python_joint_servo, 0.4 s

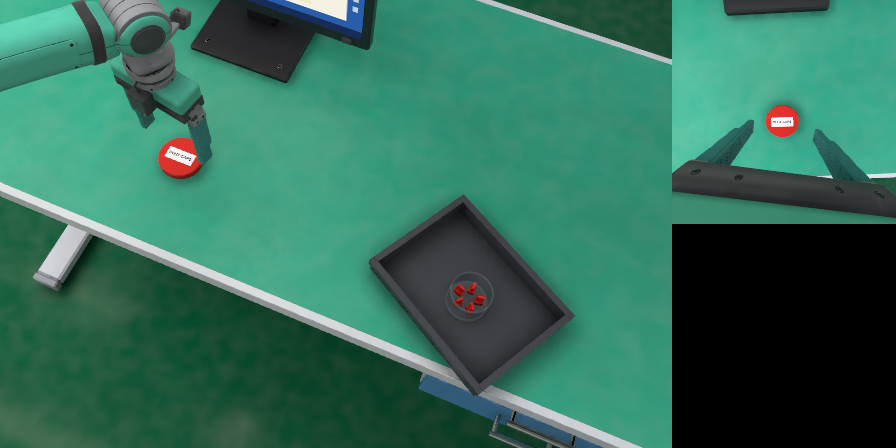R joints -2 87 99 82 92 80 -24, 598 -392 868, 0 0 -100, -83 -56 0, 110. Camera -38 -386 1806, 38 -18 -91, -38 -92 3
arm.servo_j([-0.033, 1.514, 1.736, 1.427, 1.603, 1.403, -0.424])
arm.gripper.move(0.110)

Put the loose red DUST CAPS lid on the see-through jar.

arm.servo_j([-0.044, 1.513, 1.736, 1.423, 1.604, 1.400, -0.443])
